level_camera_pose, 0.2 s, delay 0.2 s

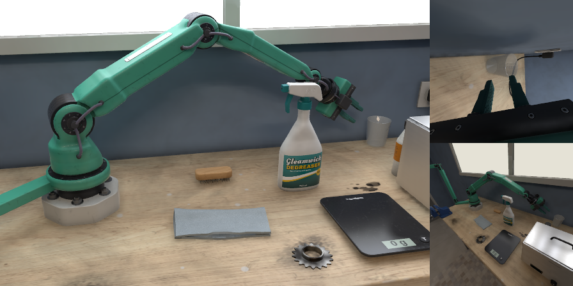R 408 409 1198, 74 58 34, 53 -81 24, 30. Camera 522, 0 39 92, 100 0 0
R602602549574558534553419524030

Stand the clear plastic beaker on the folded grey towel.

R607605551574558534553419524030
